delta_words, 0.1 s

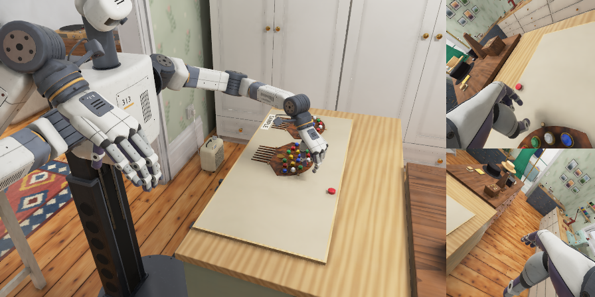R -174 317 469, 0 100 0, 93 0 -38, 96, tips 15 -12 123, 21 106 124, 4 106 125, -13 107 122, -28 104 102. L 278 697 1011, -1 100 0, -54 -1 84, 18, tips 15 -24 124, 15 -70 125, 6 -43 72, -10 -40 65, -22 -39 59. Base. Camera 759, -2 52 86, 100 4 0

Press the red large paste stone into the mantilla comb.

R right 0 L right 32 near 47 tipaway 0t500500500i500501500m500500502r500500501l500500501 B500500500
